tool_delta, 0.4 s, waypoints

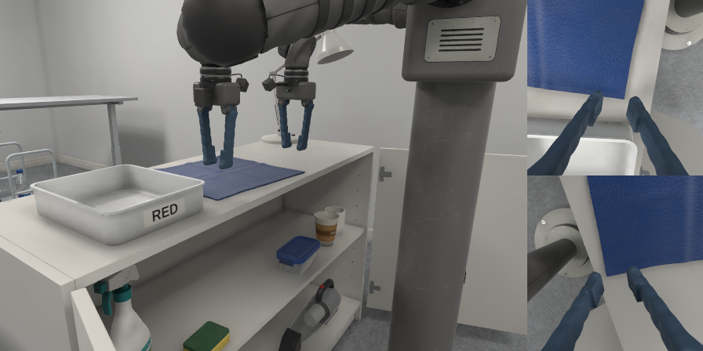R 83 170 966, -1 100 0, -75 0 66, 34. L -98 170 761, -1 100 1, 75 1 -66, 34. Camera 1035, 0 26 97, 100 0 0

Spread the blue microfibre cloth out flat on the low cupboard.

R497487569501500500500 L500514569499500500500
